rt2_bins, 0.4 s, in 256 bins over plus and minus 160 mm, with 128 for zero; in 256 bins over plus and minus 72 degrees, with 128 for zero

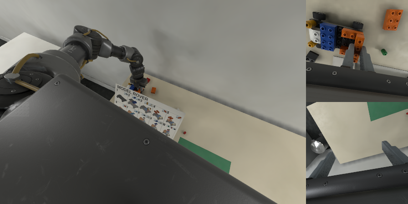R 356 -478 549, 0 0 -100, 0 100 0, 110. L 487 384 79, 0 0 -100, 12 -99 0, 14. Base. Head 32 62. Camera 104 33 831, 40 25 -88, 53 -85 0

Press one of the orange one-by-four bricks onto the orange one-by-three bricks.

0 128 128 128 128 128 128 0 128 128 125 128 128 128 254 128 128 128 128 128
